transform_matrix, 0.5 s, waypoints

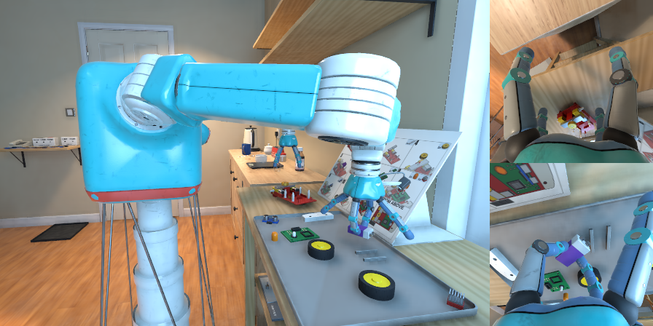R 473 -300 858, 0 0 -100, -90 -44 0, 20, tips 0 -15 122, 98 0 107, 0 19 122, -97 0 107. L 551 258 913, 0 0 -100, 96 27 0, 126, tips 0 73 123, 72 0 123, 0 -73 123, -72 0 123. Base. Camera 63 -761 1111, 27 95 -17, 96 -27 -1
right matrix: 0.439 -0.898 -0.002 0.473 -0.898 -0.439 0.000 -0.300 0.000 0.002 -1.000 0.858; gripper: 0.020; thumb: 0.000 -0.015 0.122; index: 0.098 0.000 0.107; middle: 0.000 0.019 0.122; ring: -0.097 0.000 0.107
left matrix: -0.273 0.962 -0.003 0.551 0.962 0.273 -0.003 0.258 -0.002 -0.003 -1.000 0.913; gripper: 0.126; thumb: 0.000 0.073 0.123; index: 0.072 0.000 0.123; middle: 0.000 -0.073 0.123; ring: -0.072 0.000 0.123
base: 0.000 0.000 0.000

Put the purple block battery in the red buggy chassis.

right matrix: 0.342 -0.940 -0.003 0.474 -0.940 -0.342 0.000 -0.281 -0.001 0.003 -1.000 0.873; gripper: 0.005; thumb: 0.000 0.009 0.106; index: 0.099 0.000 0.106; middle: 0.000 -0.016 0.097; ring: -0.098 0.000 0.106
left matrix: -0.274 0.962 -0.004 0.551 0.962 0.274 -0.008 0.257 -0.006 -0.006 -1.000 0.913; ring: -0.073 0.000 0.123
base: 0.000 0.000 0.001
